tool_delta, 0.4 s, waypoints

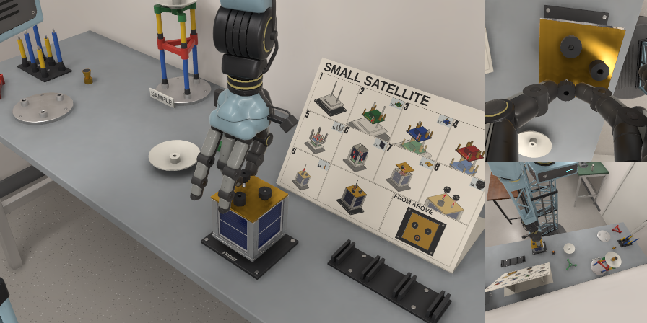R 3 611 809, 0 100 -1, -62 -1 -79, 18, tips 0 -21 175, 30 94 176, 0 20 178, -30 100 174. Base. Camera 774, 0 59 81, 100 0 0

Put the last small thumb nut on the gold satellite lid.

R500501503500500500486t500518492i500500500m500471487r500500500 B500500500
